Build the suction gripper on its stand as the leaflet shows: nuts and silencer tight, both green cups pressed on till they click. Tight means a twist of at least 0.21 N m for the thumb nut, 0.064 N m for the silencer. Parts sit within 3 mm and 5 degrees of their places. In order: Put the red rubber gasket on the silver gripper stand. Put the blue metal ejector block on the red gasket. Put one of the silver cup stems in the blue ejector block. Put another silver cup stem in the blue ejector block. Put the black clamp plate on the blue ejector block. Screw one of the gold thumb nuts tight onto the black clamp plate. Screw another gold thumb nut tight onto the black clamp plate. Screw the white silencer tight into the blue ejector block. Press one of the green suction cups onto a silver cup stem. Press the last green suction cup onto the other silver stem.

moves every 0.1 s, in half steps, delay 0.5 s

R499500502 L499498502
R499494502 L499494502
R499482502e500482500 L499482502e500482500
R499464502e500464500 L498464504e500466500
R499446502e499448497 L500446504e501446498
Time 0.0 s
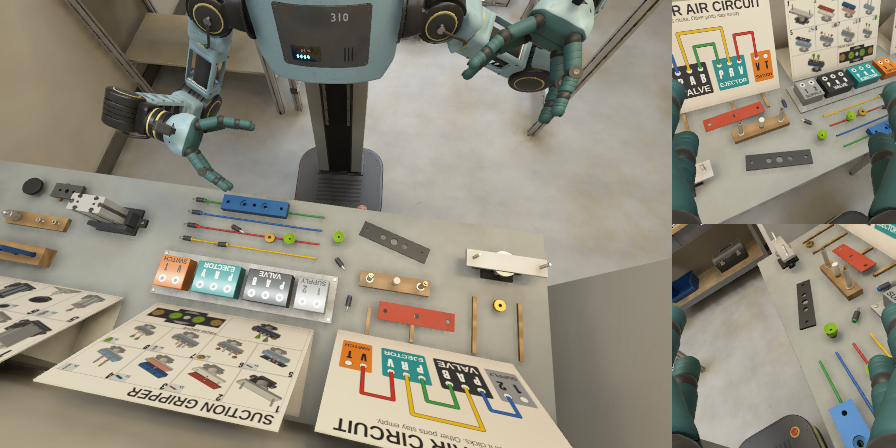C571 R443633334590531470459541419111t519434631i519566631m481566631r481434631e397670405 L561592333444540428419490558112t519566631i519434631m481434631r481566631e610641394

R498436504e497444494 L500436504e504436497
R500436504e497444494 L499436502e505438498
R499442502e499446497 L499442502e503442499
R499446502e500446500 L499444502e500446500
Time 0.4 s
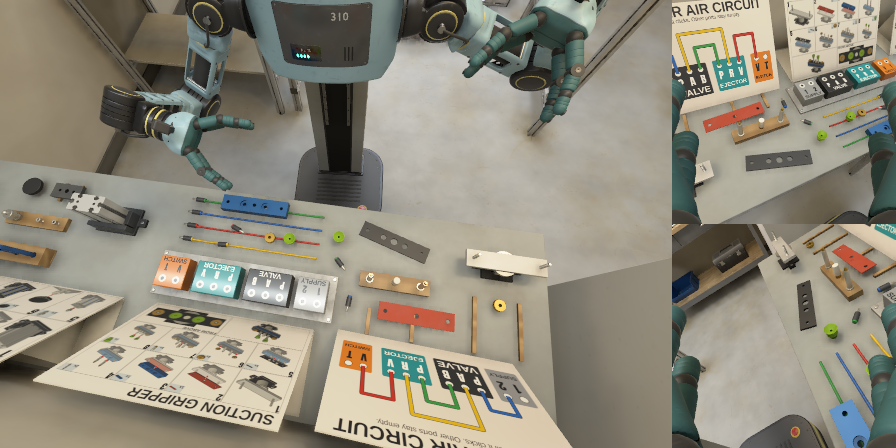C571 R443629334590531470459541419111t519434631i519566631m481566631r481434631e397668404 L561588332444540428419490558112t519566631i519434631m481434631r481566631e611638393

R499448502e501446503 L498448504e497450501
R501458503e506450510 L498458504e494460503
hold
R499490502
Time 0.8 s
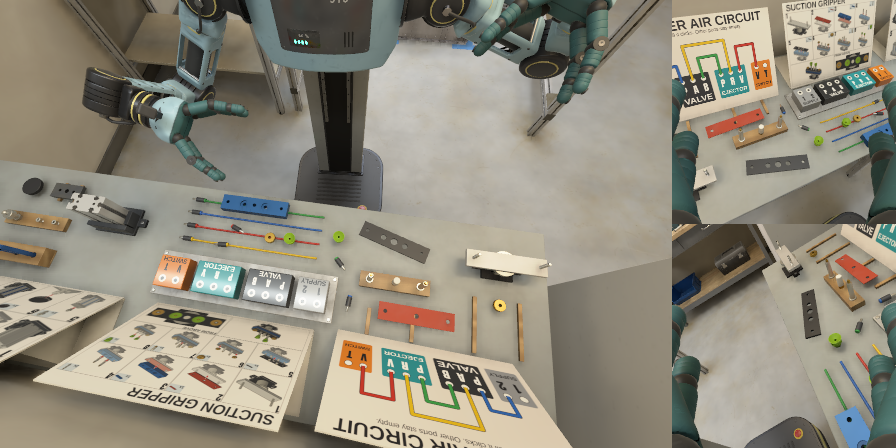C571 R443620334590531470459541419111t519434631i519566631m481566631r481434631e397658403 L561579332444540428419490558112t519566631i519434631m481434631r481566631e611628393

hold
hold
hold
hold
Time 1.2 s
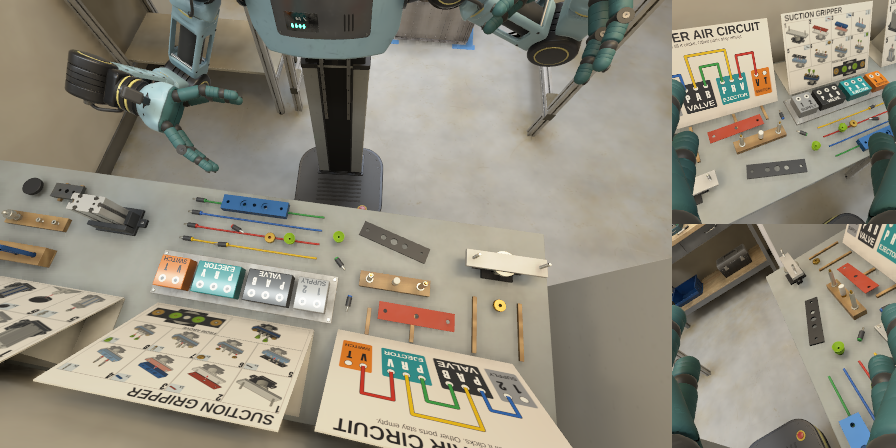C571 R443613334590531470459541419111t519434631i519566631m481566631r481434631e397650404 L561572333444540428419490558112t519566631i519434631m481434631r481566631e610621394

R500498504
B500501496
B499503486
B497505472
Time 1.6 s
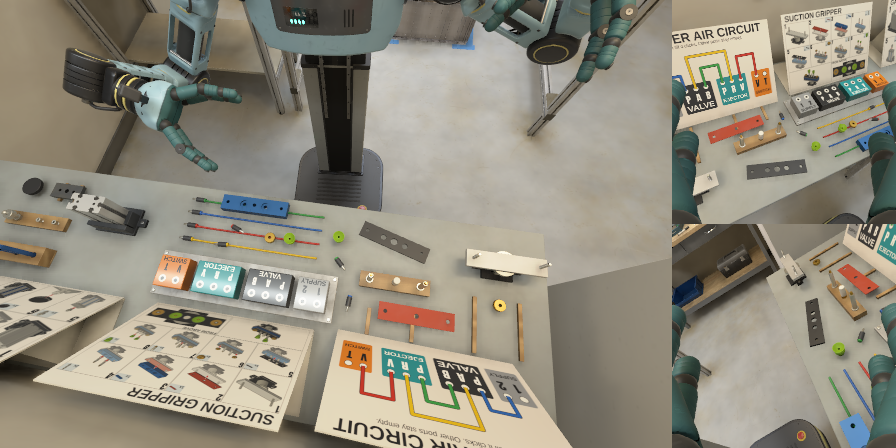C571 R443613334590531470459542419111t519434631i519566631m481566631r481434631e397650404 L561572332444540428419490558112t519566631i519434631m481434631r481566631e610620394

L501498503 B495508457
B494510444
B494512435
B493514429
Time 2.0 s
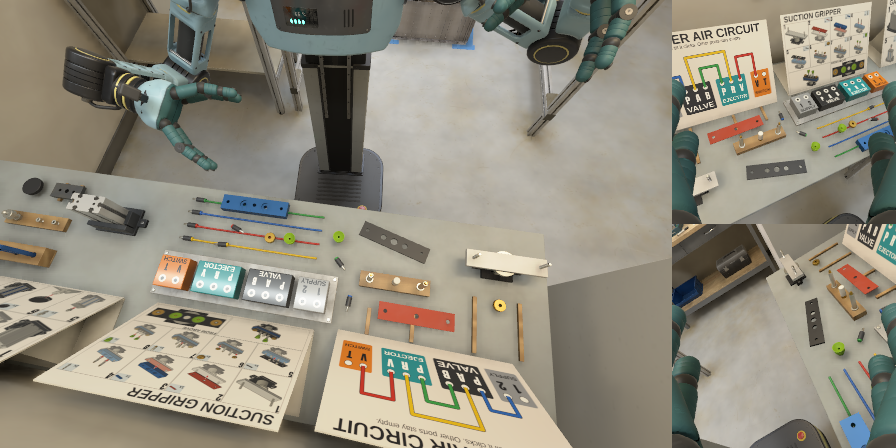C571 R442613335590531469458541419111t519434631i519566631m481566631r481434631e398650406 L560572331442540429420490559112t519566631i519434631m481434631r481566631e610620392

B493515426
B493514427
B494513432
B495511440
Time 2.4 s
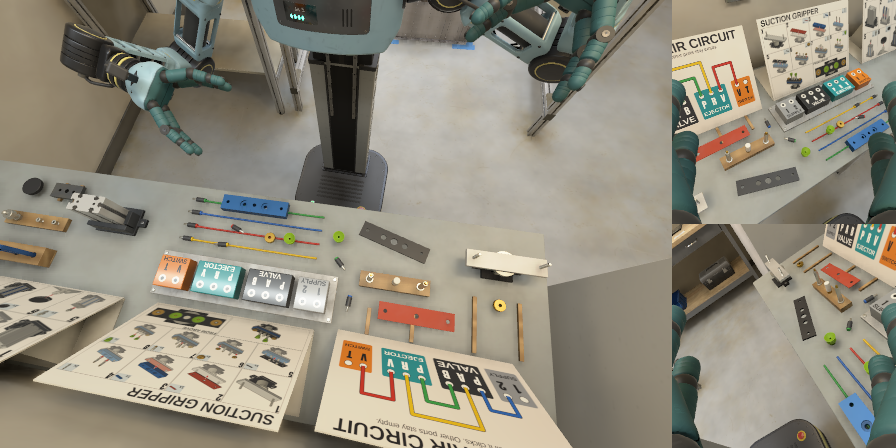C571 R432613348583531453444541428111t519434631i519566631m481566631r481434631e400650423 L547572323431540440432490573112t519566631i519434631m481434631r481566631e608620376

B496509451
B496506465
B497504480
hold
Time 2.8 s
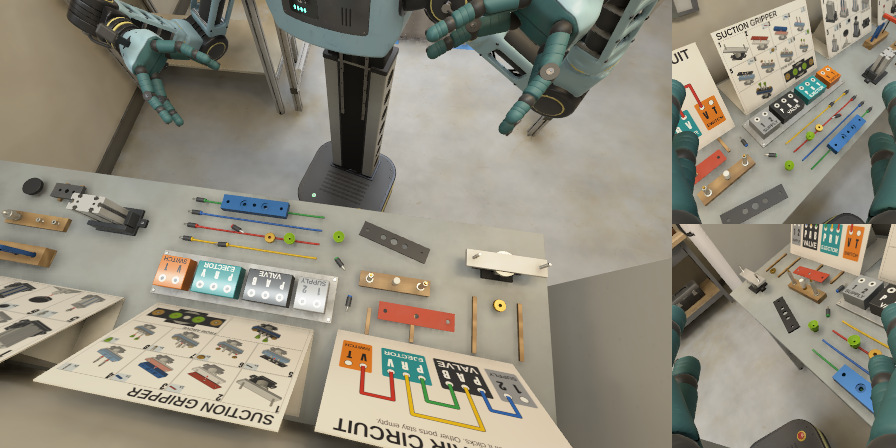C571 R424613362573531438432541440111t519434631i519566631m481566631r481434631e408650444 L533572316421540454446490584112t519566631i519434631m481434631r481566631e601620354

hold
hold
hold
hold
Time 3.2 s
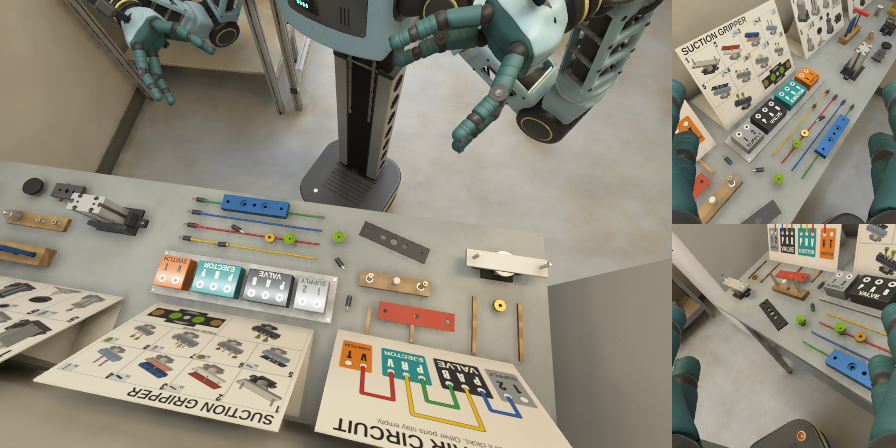C571 R420613371565531431425541448111t519434631i519566631m481566631r481434631e413650455 L524572313416540463456490589112t519566631i519434631m481434631r481566631e596620344

hold
R480524498505510507500 L510496485t500489500i500511500m500511500r500489500
R456550492510520515500 L521494461t500488500i500512500m500512500r500488500
R431576490517534527500 L533490434t500489500i500511500m500511500r500488500
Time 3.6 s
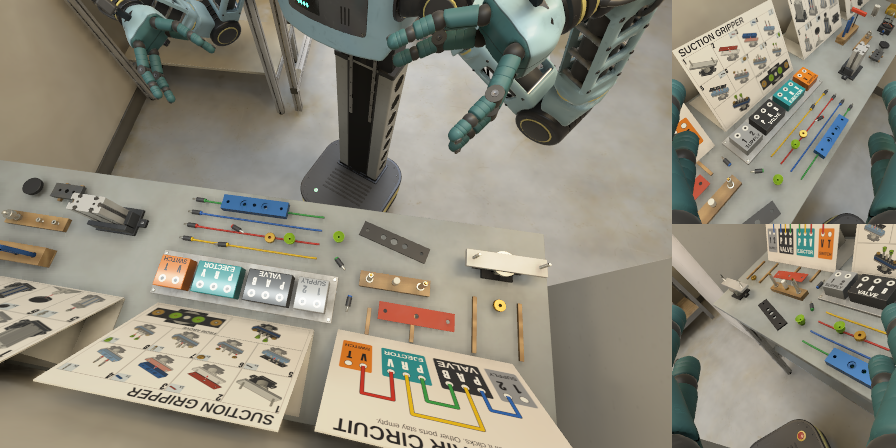C571 R420613371565531431425541448111t519434631i519566631m481566631r481434631e414650455 L524572313416540463456490589112t519566631i519434631m481434631r481566631e596620344

R415590493524542536500 L543486416t500489500i500511500m500511500r500489500
R405600503527548542500 L542488423t500489500i500511500m500511500r500489500
R397602515530548546500 L533490438t500489500i500511500m500511500r500489500
R392598528533548548500 L522494464t500489500i500511500m500511500r500489500
R391592539535544549500 Lt500496500i500511500m500511500r500490500
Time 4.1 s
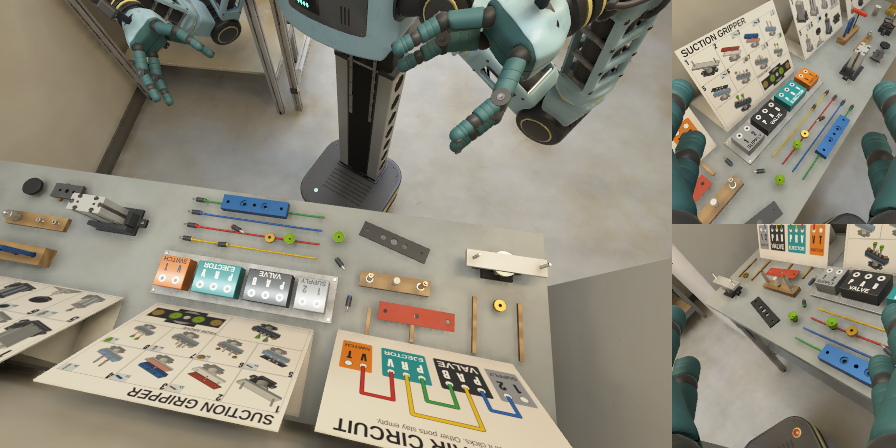C571 R416618370559536428420540454111t519434631i519566631m481566631r481434631e414650458 L526571310416540464456490589097t519556631i519443631m481443631r481557631e596619344

R405576542530538541500 Lt500496500i500504500m500504500r500496500
R426558540523528533500 L499498502t500496500i500504500m500504500r500496500
R457536529515516522500 Li500504499m500504499r500495499
R480516516508508511500 Lt500489499i500516498m500516498r500484498
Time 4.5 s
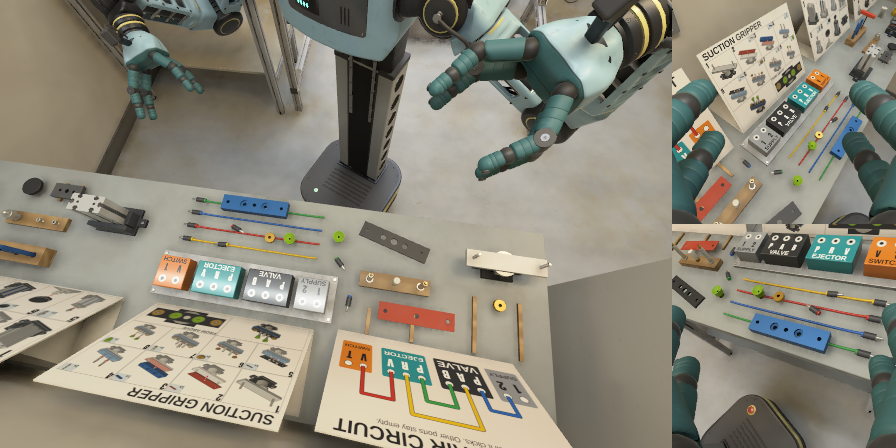C571 R397637370524561424403521486111t519434631i519566631m481566631r481434631e415648467 L532570296416540464457490590070t519542631i519456631m481456631r481544631e597616342

Lt500496499i500505499m500505499r500495499
Lt500501500i500498500m500498500r500502500
hold
hold
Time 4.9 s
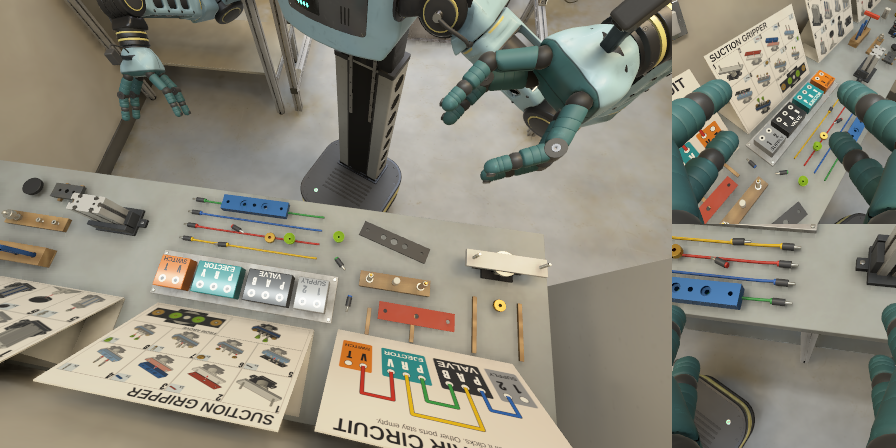C571 R384648376499573431400503504111t519434631i519566631m481566631r481434631e415645473 L533569296416540463456490589060t519537631i519462631m481462631r481538631e597616342

Lt500502500
hold
R500498504 L502496505
L501496507
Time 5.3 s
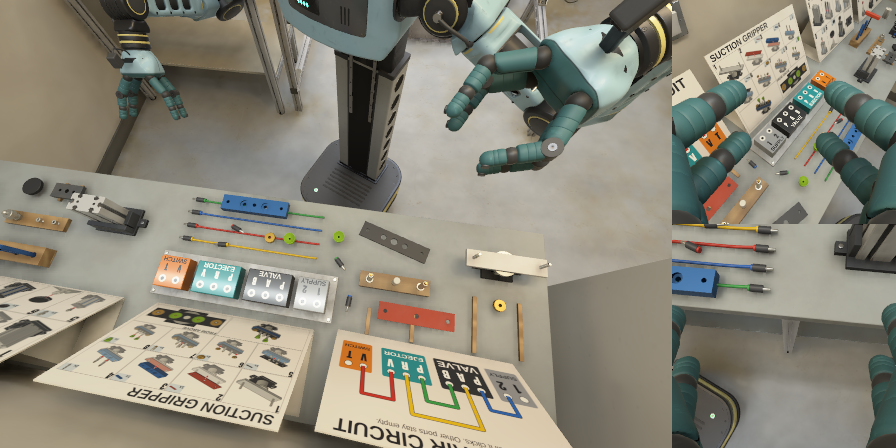C571 R382649377496574433400500507111t519434631i519566631m481566631r481434631e415645473 L533569295416540463456490589052t519534631i519466631m481466631r481534631e597616342

hold
hold
hold
hold
L501500503
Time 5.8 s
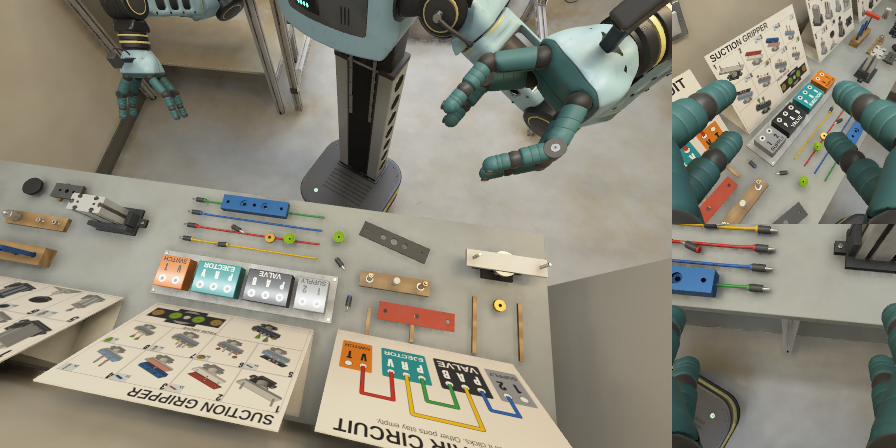C571 R382649377496574433400500507111t519434631i519566631m481566631r481434631e415645474 L533569296416540463456490589056t519536631i519464631m481464631r481536631e597616342

L498502499500502500500
L493508492499504497500
L483514484500508496500e494496490
L475522475500510491500e489496483
L468530467499514488500e484494475
L460542460500516484500e479490471
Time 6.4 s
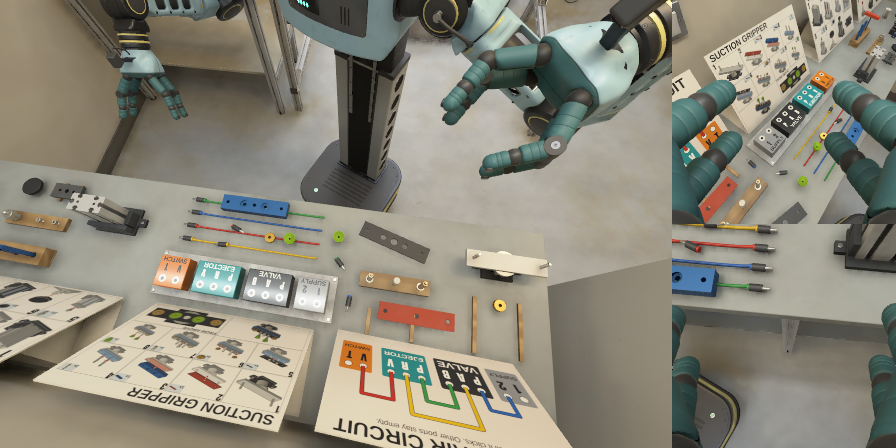C571 R382649377496574433400500507111t519434631i519566631m481566631r481434631e415645474 L532569296416540464457490590056t519536631i519464631m481464631r481536631e597616342

L451552456499520481500e478490470
L447564451499522477500e478488470
L446576448498522474500e473482465
R501500503 L446588448498524470500e473480465
